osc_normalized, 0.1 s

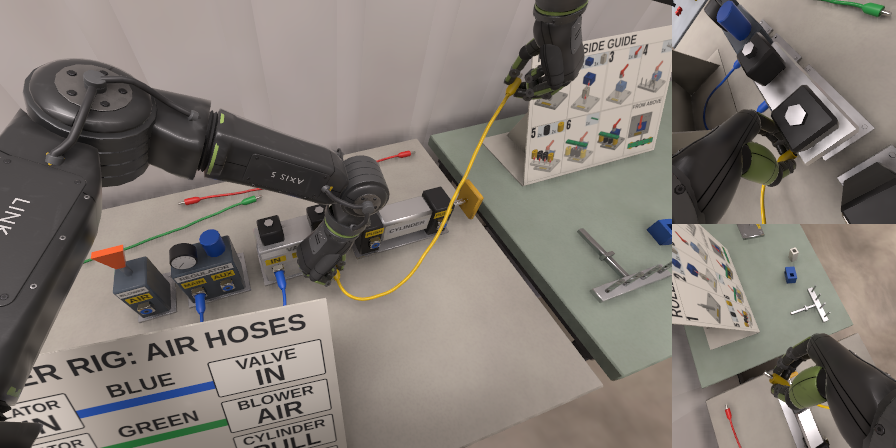R 622 -325 295, 46 23 -86, -45 -77 -45, 9, tips 16 33 125, 24 57 125, 8 57 125, -10 43 55, -22 42 51. L 409 -3 56, 5 -31 -95, 24 -92 31, 10, tips 15 -34 124, 24 -59 125, 9 -58 125, -10 -43 56, -22 -42 51. Base. Camera 99 -3 600, 61 -1 -80, -2 -100 0

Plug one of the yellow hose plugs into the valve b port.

[-0.002, 0.000, 0.001, 0.000, 0.000, 0.000, 1.00, 0.000, 0.000, 0.000, 0.000, 0.000, 0.000, 0.000, 0.000, 0.000, 0.000, 0.000, 0.000, 0.000, 0.000, 0.000, 0.006, 0.003, -0.001, 0.000, 0.000, 0.000, 1.00, 0.000, 0.000, 0.000, 0.000, 0.000, 0.000, 0.000, 0.000, 0.000, 0.000, 0.000, 0.000, 0.000, 0.000, 0.000, 0.000, 0.000, 0.000]
